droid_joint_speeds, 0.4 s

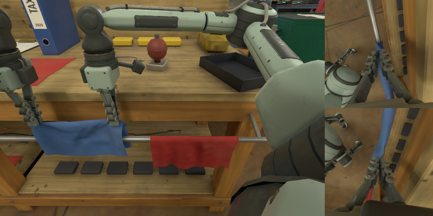R joints 106 56 -96 115 101 -93 13, 476 -216 823, 0 0 -100, 71 -70 0, 2. L joints 115 -3 -122 60 -55 78 -84, 634 -57 822, 5 5 -100, 70 -71 0, 5. Torso joints 230. Camera 131 -62 1107, 58 -58 -58, -70 -71 0

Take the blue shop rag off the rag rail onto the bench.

[0.04, -0.01, 0.03, 0.00, 0.03, -0.05, 0.01, 1.00, 0.03, 0.01, 0.02, 0.00, 0.01, 0.03, 0.00, 1.00, 0.000]
